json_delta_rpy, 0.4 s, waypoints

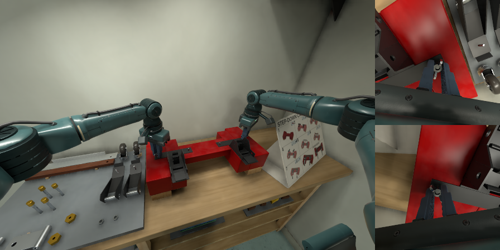R 537 -444 144, 1 0 -100, -50 87 -1, 14. L 535 -5 144, 0 1 -100, 63 78 1, 15. Base. Head -15 31. Camera 116 -24 526, 83 -23 -52, -27 -96 0

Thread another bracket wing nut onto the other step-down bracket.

{"right": {"position": {"x": -1.1, "y": -0.7, "z": -0.7}, "rotation": {"roll": 0.0, "pitch": -0.1, "yaw": 6.0}, "grip": 0.00}, "left": {"position": {"x": -0.9, "y": -1.1, "z": 0.1}, "rotation": {"roll": -0.4, "pitch": 0.1, "yaw": 2.9}, "grip": 0.00}, "base": {"forward": 0.1, "left": 0.0, "turn_left": 0.0}}
